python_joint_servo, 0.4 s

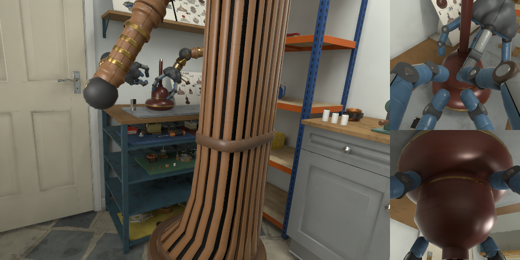R joints 65 80 -114 128 53 -50 -19, 584 -157 979, 34 37 -86, -13 93 35, 127, tips 0 -74 179, 73 0 179, 0 73 179, -74 0 179. L joints 87 32 -106 124 79 -52 91, 562 0 1067, 31 -90 -29, -60 -42 68, 29, tips 0 24 179, 25 0 179, 0 -24 179, -24 0 179. Torso joints 443. Base. Camera -639 834 1123, 66 -71 -24, -73 -69 6
right.servo_j([1.128, 1.396, -1.993, 2.242, 0.925, -0.875, -0.331])
right.gripper.move(0.127)
right.move_thumb(0.000, -0.074, 0.179)
right.move_index(0.073, 0.000, 0.179)
right.move_middle(0.000, 0.073, 0.179)
right.move_ring(-0.074, 0.000, 0.179)
left.servo_j([1.520, 0.558, -1.855, 2.173, 1.374, -0.900, 1.584])
left.gripper.move(0.029)
left.move_thumb(0.000, 0.024, 0.179)
left.move_index(0.025, 0.000, 0.179)
left.move_middle(0.000, -0.024, 0.179)
left.move_ring(-0.024, 0.000, 0.179)
torso.move(0.443)
base.move(0.000, 0.000, 0.000)

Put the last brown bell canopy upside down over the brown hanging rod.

right.servo_j([1.151, 1.423, -1.977, 2.273, 0.952, -0.879, -0.336])
right.move_thumb(0.000, -0.073, 0.179)
right.move_ring(-0.073, 0.000, 0.179)
left.servo_j([1.521, 0.558, -1.856, 2.174, 1.374, -0.900, 1.584])
left.move_thumb(0.000, 0.024, 0.178)
left.move_index(0.026, 0.000, 0.178)
left.move_middle(0.000, -0.024, 0.178)
